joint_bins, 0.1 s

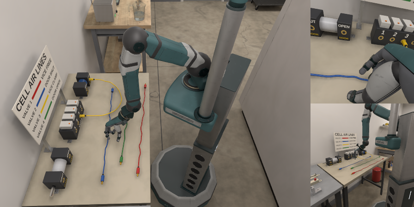R joints -49 52 129 -39 47, 333 365 110, -22 42 -88, 97 21 -14, 26, tips 15 19 124, 15 75 126, 6 43 74. Torso joints 852. Base. Camera -170 784 1107, 33 -57 -75, -86 -52 1

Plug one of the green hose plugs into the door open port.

122 135 128 118 120 69 128 128 128 128 128 128 128 128 128 128 128 128 128
